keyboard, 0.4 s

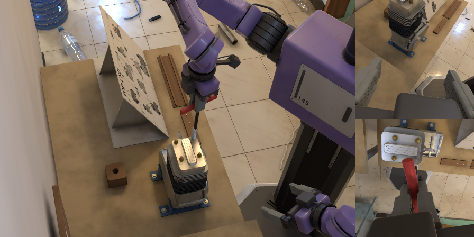R 103 1138 893, 0 100 0, -54 0 84, 13. L 313 1227 664, -53 59 61, 75 0 66, 94. Base. Camera 1592, 4 80 60, 100 -5 0

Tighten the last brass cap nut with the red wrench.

R> f1 w1 e25 x8
